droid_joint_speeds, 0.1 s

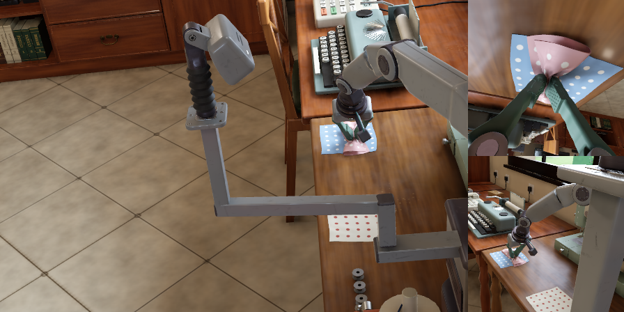R joints -24 85 45 -24 29 45, 601 218 25, 44 -2 -90, 3 100 -1, 2. Camera -985 298 1035, 83 11 -55, 4 -99 -14

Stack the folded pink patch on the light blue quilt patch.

[0.02, 0.10, -0.13, 0.04, 0.03, -0.05, 0.99]
